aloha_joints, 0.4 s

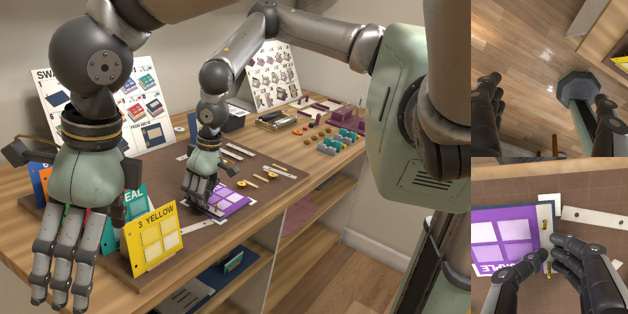R joints 96 27 -115 110 -67 -2 107, 460 -118 48, -1 0 -100, 44 90 0, 3, tips 0 -11 144, 23 9 146, 0 9 146, -23 9 146. L joints -25 141 13 107 -54 36 -134, 494 404 269, 0 0 -100, 0 -100 0, 126, tips 0 76 145, 23 -74 147, 0 -74 147, -23 -74 147. Torso joints 731. Base. Camera 307 786 610, 9 -90 -43, -98 -16 14
[-0.431, 2.452, 0.221, 1.867, -0.943, 0.629, -2.332, 1.00, 0.000, 0.076, 0.145, 0.023, -0.074, 0.147, 0.000, -0.074, 0.147, -0.023, -0.074, 0.147, 1.682, 0.478, -2.005, 1.914, -1.178, -0.027, 1.868, 0.02, 0.000, -0.011, 0.144, 0.023, 0.009, 0.146, 0.000, 0.009, 0.146, -0.023, 0.009, 0.146, 0.731, 0.000, 0.000, 0.000]

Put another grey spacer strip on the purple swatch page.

[-0.431, 2.452, 0.221, 1.867, -0.943, 0.629, -2.332, 1.00, 0.000, 0.076, 0.145, 0.023, -0.074, 0.147, 0.000, -0.074, 0.147, -0.023, -0.074, 0.147, 1.676, 0.476, -2.007, 1.910, -1.174, -0.034, 1.865, 0.06, 0.000, -0.015, 0.144, 0.023, 0.014, 0.146, 0.000, 0.014, 0.147, -0.023, 0.014, 0.147, 0.731, 0.000, 0.000, 0.000]
